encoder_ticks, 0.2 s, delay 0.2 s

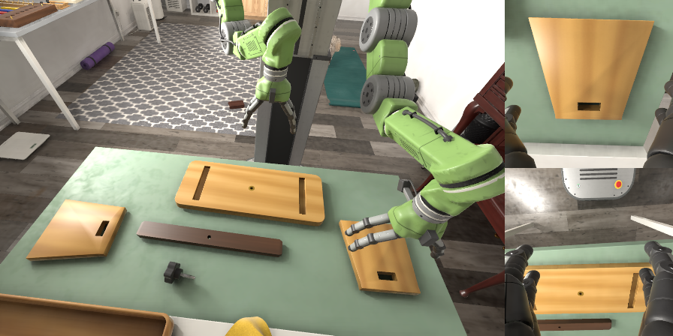R joints -30 -55 85 87 110 159 50, 311 -64 139, 0 0 -100, 0 100 0, 126, tips 18 -74 147, 18 74 147, -18 74 147, -18 -74 147. L joints 5 38 3 65 50 -134 -42, 623 247 69, 0 0 -100, -6 100 0, 126, tips 18 91 136, 18 -91 135, -18 -91 135, -18 91 135. Torso joints 724. Base. Camera 893 -55 572, -67 -6 -74, -13 99 4
1706,1420,3013,3039,3301,3859,2620,126,18,-74,147,18,74,147,-18,74,147,-18,-74,147,2107,2476,2082,2792,2614,522,1572,126,18,91,136,18,-91,135,-18,-91,135,-18,91,135,724,0,0,2048

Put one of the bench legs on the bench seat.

1706,1420,3013,3039,3301,3859,2620,126,18,-74,147,18,74,147,-18,74,147,-18,-74,147,2108,2474,2079,2792,2608,531,1566,126,18,91,136,18,-91,135,-18,-91,135,-18,91,135,724,0,0,2048
